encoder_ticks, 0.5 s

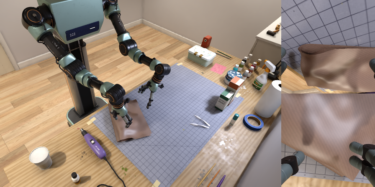R joints 39 -10 61 -2 -98 -5, 613 -122 81, 2 11 -99, 98 19 4, 66, tips 0 -44 146, 12 39 147, -12 39 147. L joints 39 -5 57 20 -105 161, 570 104 76, -19 -39 -90, 90 -44 0, 124, tips 0 71 146, 12 -69 147, -12 -71 147. Torso joints 731. Camera 1114 -515 916, -49 52 -70, 70 71 4
2488,1930,2743,2023,930,1990,66,0,-44,146,12,39,147,-12,39,147,2491,1993,2694,2279,853,3878,124,0,71,146,12,-69,147,-12,-71,147,731

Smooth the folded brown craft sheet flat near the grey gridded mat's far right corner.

2420,1942,2853,2058,915,2152,51,0,-39,146,12,38,147,-12,38,147,2492,1991,2694,2274,852,3880,124,0,71,145,12,-70,147,-12,-70,146,731
